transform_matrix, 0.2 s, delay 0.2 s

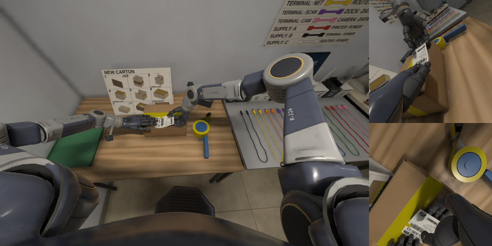R 519 105 914, -4 87 -50, 6 -50 -87, 31, tips 15 25 125, 21 69 126, 3 72 125, -12 70 122, -28 71 110. L 458 283 841, 8 -18 -98, -41 89 -20, 30, tips 55 -104 74, 27 -143 97, 6 -154 101, -17 -145 98, -40 -123 85. Base. Head 3 56. Camera 105 8 1480, 56 3 -83, 6 -100 0
right matrix: 0.998 0.055 -0.043 0.519 0.065 -0.497 0.866 0.105 0.026 -0.866 -0.499 0.914; gripper: 0.031; thumb: 0.015 0.025 0.125; index: 0.021 0.069 0.126; middle: 0.003 0.072 0.125; ring: -0.012 0.070 0.122; little: -0.028 0.071 0.110
left matrix: -0.908 -0.411 0.083 0.458 -0.419 0.890 -0.183 0.283 0.001 -0.200 -0.980 0.841; gripper: 0.030; thumb: 0.055 -0.104 0.074; index: 0.027 -0.143 0.097; middle: 0.006 -0.154 0.101; ring: -0.017 -0.145 0.098; little: -0.040 -0.123 0.085
base: 0.000 0.000 0.000
head: 0.060 0.978

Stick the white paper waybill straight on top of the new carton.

right matrix: 0.998 0.055 -0.039 0.524 0.062 -0.500 0.864 0.047 0.028 -0.864 -0.502 0.932; gripper: 0.030; thumb: 0.015 0.025 0.124; index: 0.021 0.068 0.125; middle: 0.004 0.070 0.126; little: -0.028 0.072 0.109
left matrix: -0.907 -0.414 0.073 0.457 -0.420 0.893 -0.161 0.285 0.001 -0.176 -0.984 0.838; gripper: 0.015; middle: 0.005 -0.143 0.112; little: -0.040 -0.122 0.085
base: 0.000 0.000 -0.001
